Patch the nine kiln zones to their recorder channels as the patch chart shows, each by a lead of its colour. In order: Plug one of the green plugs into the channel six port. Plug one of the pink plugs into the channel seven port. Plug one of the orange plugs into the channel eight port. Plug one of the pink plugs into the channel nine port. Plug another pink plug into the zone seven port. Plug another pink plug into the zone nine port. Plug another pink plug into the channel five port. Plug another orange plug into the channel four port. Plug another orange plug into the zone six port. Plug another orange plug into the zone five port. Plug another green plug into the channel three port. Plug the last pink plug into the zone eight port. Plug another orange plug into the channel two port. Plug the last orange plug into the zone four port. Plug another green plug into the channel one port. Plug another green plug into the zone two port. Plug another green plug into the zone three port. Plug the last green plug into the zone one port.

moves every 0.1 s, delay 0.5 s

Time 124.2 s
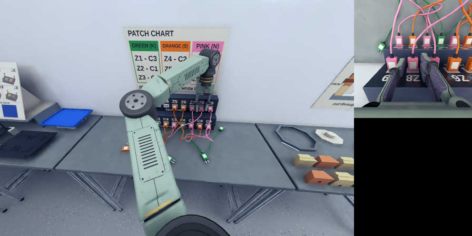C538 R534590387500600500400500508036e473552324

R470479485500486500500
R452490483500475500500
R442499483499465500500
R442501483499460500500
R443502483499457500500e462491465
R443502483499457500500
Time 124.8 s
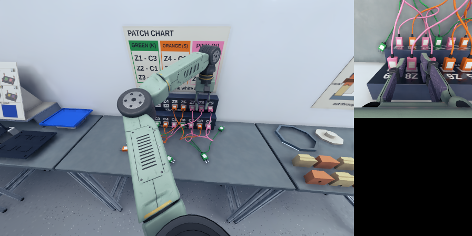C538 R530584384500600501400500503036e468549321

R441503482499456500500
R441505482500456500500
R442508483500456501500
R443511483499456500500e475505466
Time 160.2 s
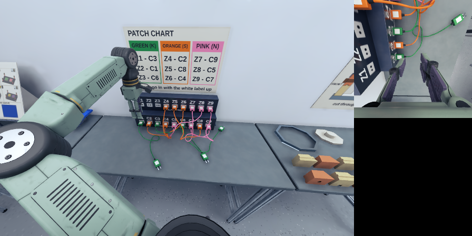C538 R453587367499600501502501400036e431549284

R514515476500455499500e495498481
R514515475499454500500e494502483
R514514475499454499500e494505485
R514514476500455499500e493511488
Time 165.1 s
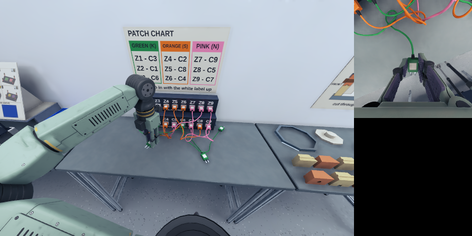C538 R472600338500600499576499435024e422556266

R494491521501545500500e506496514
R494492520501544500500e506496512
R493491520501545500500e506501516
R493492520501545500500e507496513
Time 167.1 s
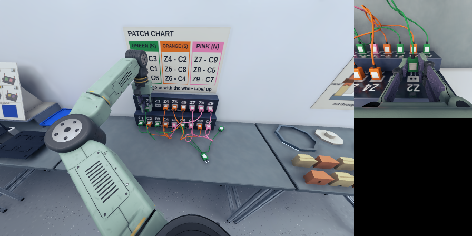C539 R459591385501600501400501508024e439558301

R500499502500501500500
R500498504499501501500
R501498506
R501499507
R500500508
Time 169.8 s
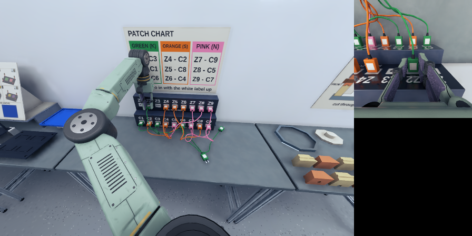C538 R459591392500600500400500509031e445557307

R505488495
R512477490
R530478486501502501500
R548489485500505501500
R558498485500508502500
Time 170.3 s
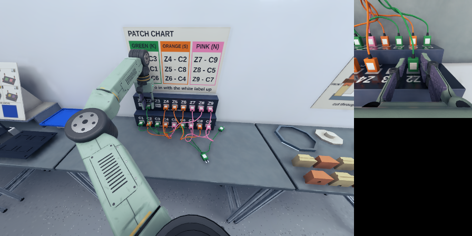C538 R459591392500600500400500509036e445557307

R559500485500509502500
R559500485500510501500
R561500485500511501500
R559501486500510501500
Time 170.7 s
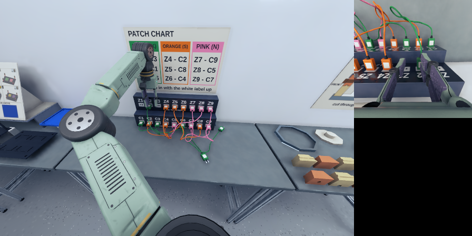C538 R471584387499600501401499512036e445553306

R561501485500511501500
R559501485500510501500
R560501484500511501500
R558501485500510501500
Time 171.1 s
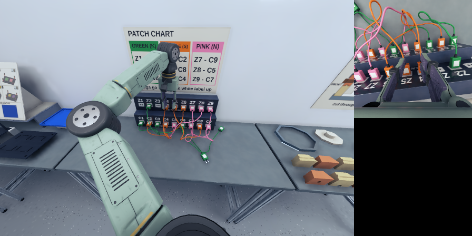C538 R492584382497600501403496524036e448552308

R558500486500510501500
R561500485501511501500
R561501485501511501500
R559501488501510501500
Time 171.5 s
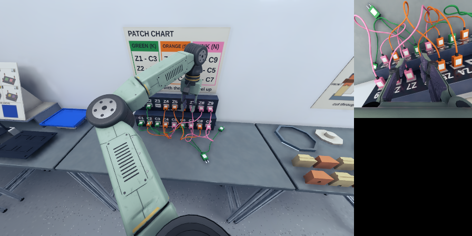C538 R520585375494600503409494540036e459550316

R557501494501510501500
R543503516501509501500
R527507536501508501500
R515519536501505500500
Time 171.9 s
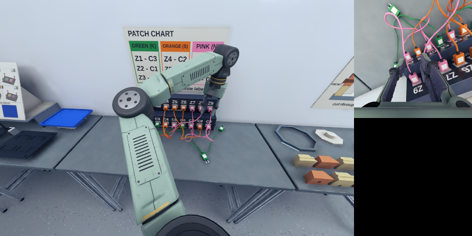C538 R542585370493600504415492552036e470549322

R512530521501503499500
R509529508
R506521503
R503512501
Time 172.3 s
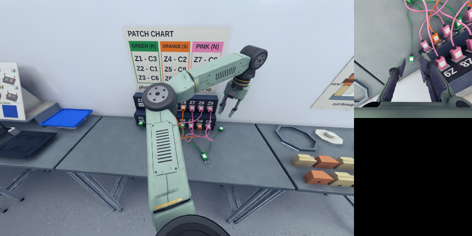C538 R562586372491599506423489563036e488548328

hold
hold
hold
R499515499501500502495
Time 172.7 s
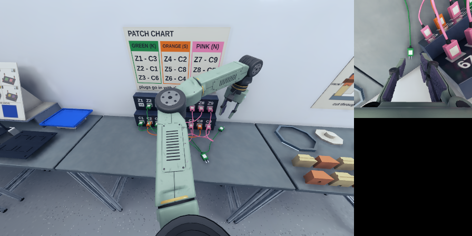C538 R567596380492599507425489566036e496554331

R498530498502500503500
R498540499
R498537500501500501500
R498536499
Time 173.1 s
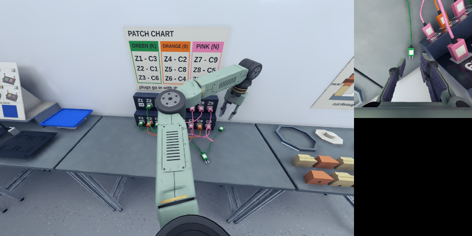C538 R568598380492599507425489566036e496555331

R499532500
R500524500
R500516500
R501508499
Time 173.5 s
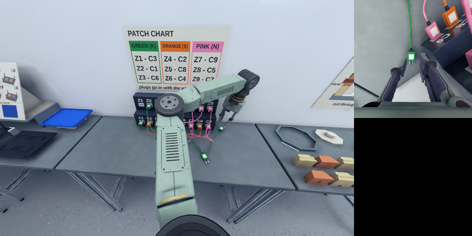C538 R567612380489599509426486565031e494561333

R501504500
hold
R500502500500500501469
hold
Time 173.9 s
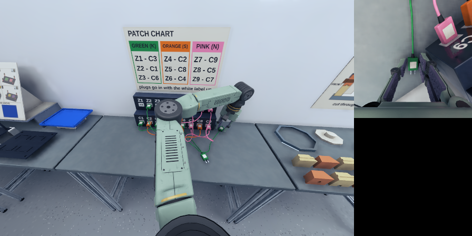C539 R567622380489599509426485565031e493565333

hold
R499502501
hold
hold
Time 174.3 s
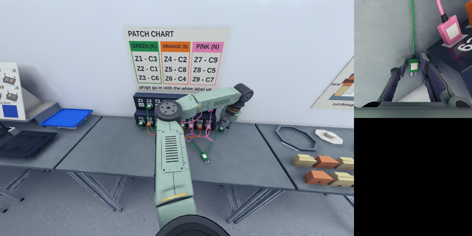C538 R567623380489599509426486565031e493566334

hold
hold
hold
hold
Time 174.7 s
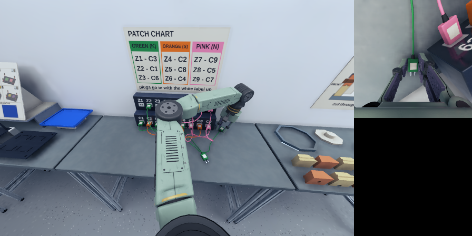C538 R567623379488599509426485565025e493566334

R500489499
R501475498
R502459495
R501452491
R497451484500499500500
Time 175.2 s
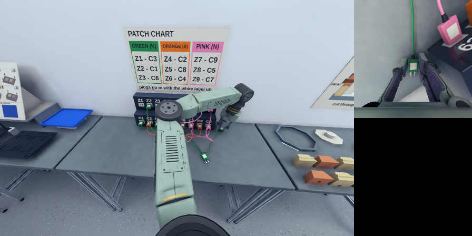C538 R567623380488599510426485565025e493566334

R491456476500497500500
R484461469500494500500
R479467465500492500500
R472473465499490500500
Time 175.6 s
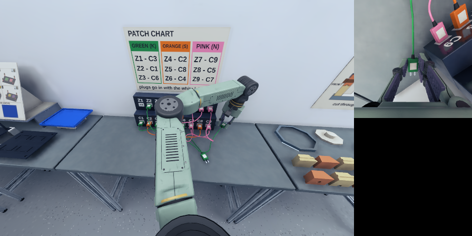C538 R568608377488599510426485565025e494559332

R465477469499489500500
R457483476499489500500
R452488482499489501500
R448492487498489501500
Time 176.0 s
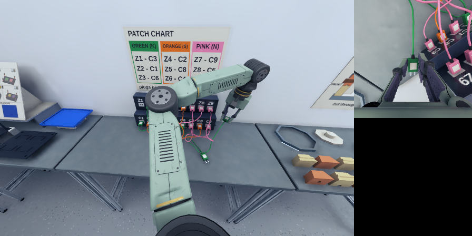C538 R563594367488599510422484561025e490551329

R448493489499488500500
R446494492499488500500
R446495496499489500500e462500472
R447497504499489501500
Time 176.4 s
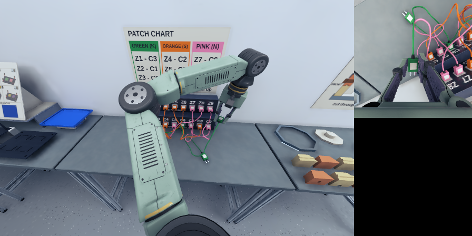C538 R548585355487599509414485549025e475545322

R448499511500488501500
R451501519500489501500
R453502525500489500500
R454503529500490500500
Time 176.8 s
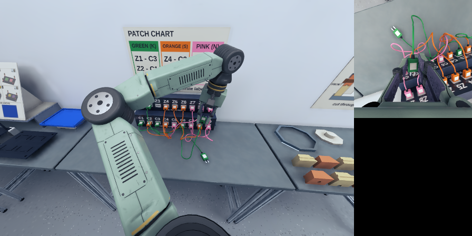C538 R524582351486599505407485533025e454545310

R455503529500491501500
R455503529500493501500
R455504529501495501500
R456505529
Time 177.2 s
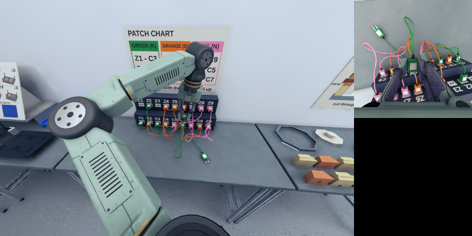C538 R503581358486599503403485517025e445547302

R460507530
R471511528
R483516526
R493516520
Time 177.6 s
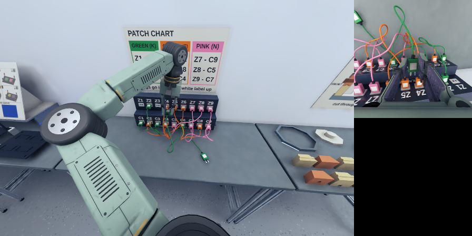C538 R485583370485599500401485507025e442550301

R499512514
R501506507
hold
hold
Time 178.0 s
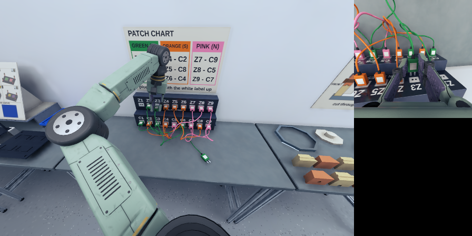C538 R472587381485599500401485506025e443553303

hold
R501501502500499499500
R501502504
R501502506
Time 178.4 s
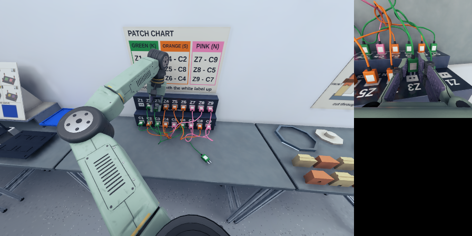C538 R471590385485599501401484507025e444554305

R501501507
R501500509
R500500509
R501500510
R501500511
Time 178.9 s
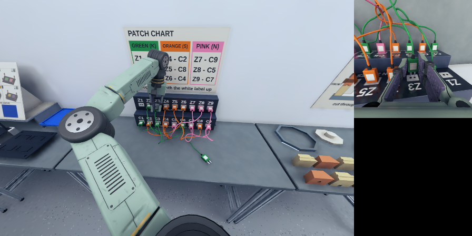C538 R472591386485599501401485506025e445555306

R501500511
R501501512
hold
hold
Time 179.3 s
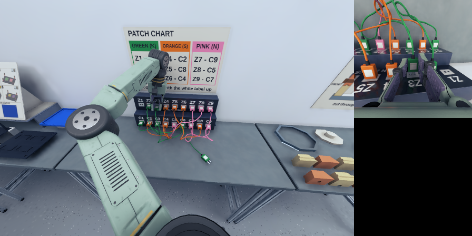C538 R472591389485599501401485506025e447555309

hold
R501501503
R500501499
R500501498
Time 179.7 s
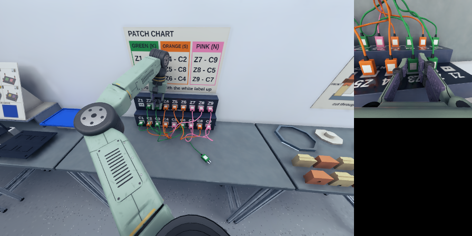C538 R472591391486599499401486506025e450555311

hold
hold
R501500500499500499511
R501500501
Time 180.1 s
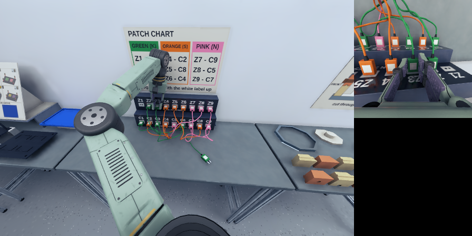C538 R472591391485599500401485506025e449555310

R500500501500500500500
hold
hold
hold
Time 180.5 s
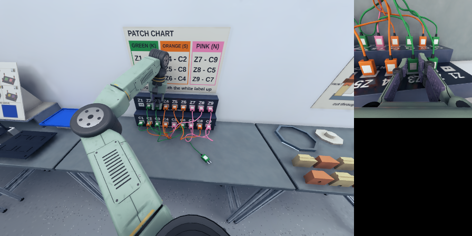C538 R472591391486599501401486506027e448555309

hold
hold
R503488494500497500500
R508477487500492500500
